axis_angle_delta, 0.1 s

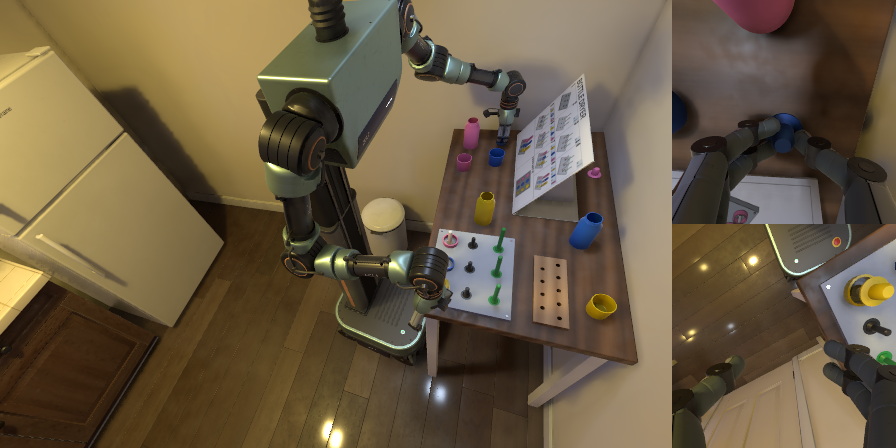R 331 -272 157, 0 0 -100, 34 94 0, 72, tips 0 -45 146, 12 44 146, -12 44 146. L 349 596 25, 0 0 -100, -16 99 0, 12, tips 0 16 145, 12 -12 146, -12 -13 147. Base. Camera 439 -587 994, -44 46 -77, 86 45 -23

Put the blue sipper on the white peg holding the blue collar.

right position: 0.0 0.0 0.0; gripper: 7.3; thumb: 0.0 0.0 0.0; index: 0.0 0.0 0.0; middle: 0.0 0.0 0.0
left position: 0.0 0.0 0.2; gripper: 0.0; thumb: 0.0 -0.7 -0.3; index: 0.0 0.6 -0.2; middle: 0.0 0.6 -0.2
base: 0.0 0.0 0.0
